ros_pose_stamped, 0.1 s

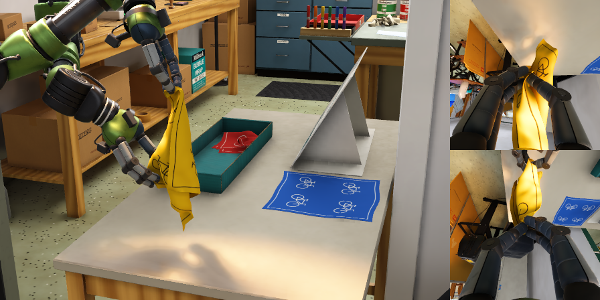R 525 -82 345, 37 0 -93, -18 98 -7, 0, tips 0 -4 146, 12 7 148, -12 8 147. L 479 -85 156, 64 -21 -74, 31 95 0, 0, tips 0 9 147, 12 -3 148, -12 -3 148. Base. Camera 1006 -1127 621, -32 89 -34, 94 33 -1
right_pose: {position: {x: 0.5248, y: -0.0818, z: 0.3451}, orientation: {x: -0.094, y: 0.977, z: -0.017, w: 0.189}}
right_gripper: {position: 0.0000}
right_thumb: {thumb_x: 0.0000, thumb_y: -0.0044, thumb_z: 0.1458}
right_index: {index_x: 0.0115, index_y: 0.0072, index_z: 0.1476}
right_middle: {middle_x: -0.0115, middle_y: 0.0077, middle_z: 0.1468}
left_pose: {position: {x: 0.4788, y: -0.0848, z: 0.1555}, orientation: {x: 0.149, y: 0.921, z: -0.057, w: 0.355}}
left_gripper: {position: 0.0000}
left_thumb: {thumb_x: 0.0000, thumb_y: 0.0087, thumb_z: 0.1467}
left_index: {index_x: 0.0115, index_y: -0.0027, index_z: 0.1480}
left_middle: {middle_x: -0.0115, middle_y: -0.0027, middle_z: 0.1478}
base: {forward: 0.0000, left: 0.0000, turn_left: 0.000}

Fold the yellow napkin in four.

right_pose: {position: {x: 0.5223, y: -0.0844, z: 0.3405}, orientation: {x: -0.088, y: 0.978, z: -0.009, w: 0.188}}
right_gripper: {position: 0.0004}
right_thumb: {thumb_x: 0.0000, thumb_y: 0.0035, thumb_z: 0.1423}
right_index: {index_x: 0.0115, index_y: -0.0003, index_z: 0.1448}
right_middle: {middle_x: -0.0115, middle_y: 0.0022, middle_z: 0.1448}
left_pose: {position: {x: 0.4536, y: -0.0775, z: 0.1597}, orientation: {x: 0.186, y: 0.922, z: -0.068, w: 0.334}}
left_thumb: {thumb_x: 0.0000, thumb_y: -0.0023, thumb_z: 0.1421}
left_index: {index_x: 0.0115, index_y: 0.0063, index_z: 0.1441}
left_middle: {middle_x: -0.0115, middle_y: 0.0064, middle_z: 0.1442}
base: {forward: 0.0000, left: -0.0001, turn_left: 0.000}
